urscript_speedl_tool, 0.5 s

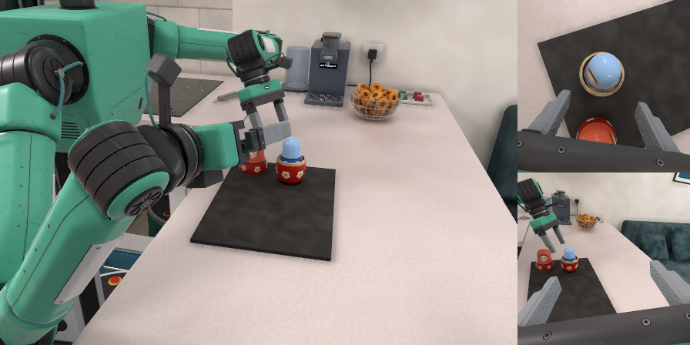R -14 206 526, 54 14 83, 82 -31 -48, 110. L 47 363 943, 35 88 -31, -65 0 -76, 80. Camera 1336, 1 45 89, 100 -2 0

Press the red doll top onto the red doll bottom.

speedl(in_tool([0.000, 0.000, 0.000, 0.00, 0.00, 0.00]), a=5) # right
rq_move(0) # right
speedl(in_tool([-0.111, 0.014, -0.064, 0.06, -0.07, -0.13]), a=5) # left
rq_move(70) # left
